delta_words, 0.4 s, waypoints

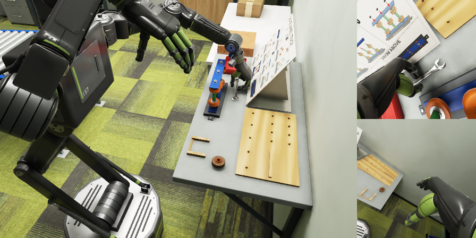R -42 318 555, 0 100 0, 96 0 -27, 96, tips 15 -12 123, 21 106 124, 4 106 125, -13 107 122, -28 104 102. L 250 780 1098, -30 94 17, -92 -33 22, 21, tips 15 -29 124, 23 -64 124, 6 -65 125, -10 -39 63, -22 -40 58. Base. Camera 1599, -2 67 75, 100 3 0

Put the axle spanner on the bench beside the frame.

R right 0 L right 1 up 3 open 6t500502500i501492502m500499500r500499502l500500501 B500500500
